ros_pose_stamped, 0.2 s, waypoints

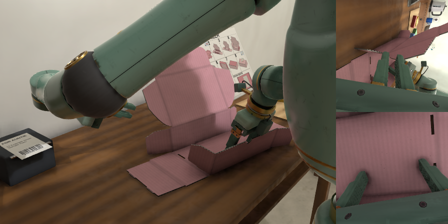R 331 43 17, 34 9 -94, 24 -97 0, 89. L 448 313 130, 15 -88 -45, -8 -46 88, 12. Base. Camera -317 619 463, 81 -44 -38, -48 -88 0
right_pose: {position: {x: 0.3306, y: 0.0434, z: 0.0173}, orientation: {x: -0.976, y: -0.120, z: -0.179, w: 0.022}}
right_gripper: {position: 0.0895}
left_pose: {position: {x: 0.4481, y: 0.3133, z: 0.1297}, orientation: {x: 0.851, y: 0.007, z: 0.085, w: 0.519}}
left_gripper: {position: 0.0121}
base: {forward: 0.0000, left: 0.0000, turn_left: 0.000}

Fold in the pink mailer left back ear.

right_pose: {position: {x: 0.3305, y: 0.0418, z: 0.0050}, orientation: {x: -0.978, y: -0.114, z: -0.174, w: 0.020}}
left_pose: {position: {x: 0.4513, y: 0.3142, z: 0.0972}, orientation: {x: 0.861, y: 0.051, z: 0.052, w: 0.504}}
left_gripper: {position: 0.0003}
